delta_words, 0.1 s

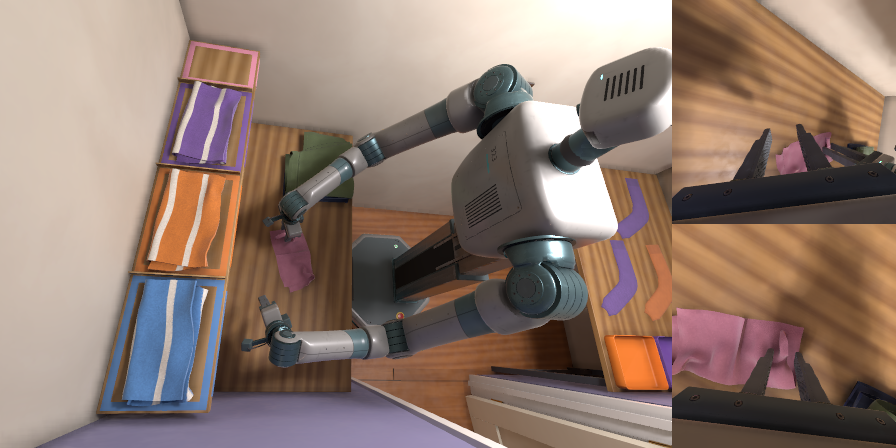R 14 1182 392, -6 100 -3, -32 1 95, 38. L -40 1076 106, -25 85 47, -32 -53 79, 46. Base. Camera 1202, 16 92 35, 98 -17 0

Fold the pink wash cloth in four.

R left 1 away 4 tipaway 0 L right 0 B500500500
